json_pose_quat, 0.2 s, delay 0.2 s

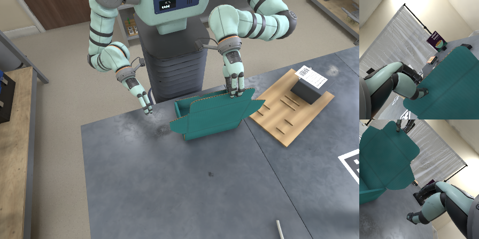R 444 -238 932, 46 8 -88, 87 17 47, 40, tips 12 13 104, 18 66 105, 3 65 105. L 551 14 1041, 42 -3 -91, -90 7 -43, 10, tips 13 -26 105, 17 -48 106, 3 -49 105. Base. Camera 811 -233 1483, -45 14 -88, 33 94 -2
{"right": {"position": [0.444, -0.238, 0.932], "rotation": [0.158, 0.617, 0.749, 0.184], "gripper": 0.040, "thumb": [0.012, 0.013, 0.104], "index": [0.018, 0.066, 0.105], "middle": [0.003, 0.065, 0.105]}, "left": {"position": [0.551, 0.014, 1.041], "rotation": [0.149, -0.665, 0.715, -0.159], "gripper": 0.010, "thumb": [0.013, -0.026, 0.105], "index": [0.017, -0.048, 0.106], "middle": [0.003, -0.049, 0.105]}, "base": [0.000, 0.000, 0.000]}

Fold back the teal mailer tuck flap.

{"right": {"rotation": [0.159, 0.617, 0.749, 0.184], "gripper": 0.041, "middle": [0.004, 0.065, 0.105]}, "left": {"gripper": 0.000, "thumb": [0.013, -0.032, 0.105], "index": [0.017, -0.041, 0.105], "middle": [0.003, -0.042, 0.105]}}
